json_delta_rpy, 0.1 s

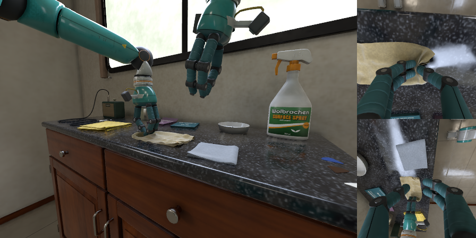R 451 171 966, 10 25 -96, -100 1 -10, 26, tips 0 -22 146, 12 21 147, -12 21 147. L 493 391 836, 0 -4 -100, -1 100 -4, 1, tips 0 9 143, 12 -9 144, -12 -9 145. Head 33 8. Camera 170 51 942, 83 54 -14, 55 -84 0

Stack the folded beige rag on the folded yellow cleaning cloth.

{"right": {"grip": 0.20}, "left": {"position": {"x": 0.3, "y": -1.0, "z": -0.4}, "grip": 0.00, "thumb": {"thumb_x": 0.0, "thumb_y": -1.5, "thumb_z": -0.7}, "index": {"index_x": 0.0, "index_y": 1.9, "index_z": -0.7}, "middle": {"middle_x": 0.0, "middle_y": 1.7, "middle_z": -0.7}}}
